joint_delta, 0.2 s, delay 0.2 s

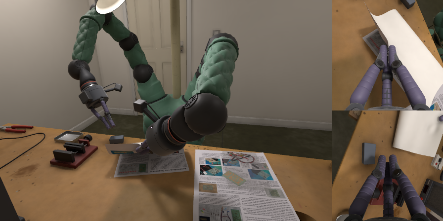R joints 6 5 27 104 34 35 -12, 509 -115 839, 26 59 -76, 30 70 65, 9. L joints 3 63 -7 55 27 91 100, 632 59 838, -33 -72 -62, -87 -2 49, 4. Torso joints 29. Camera 1033 260 1120, -89 -28 -36, -28 96 -4

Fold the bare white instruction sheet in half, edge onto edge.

R423612484390501516541501 L533446533593510419479496
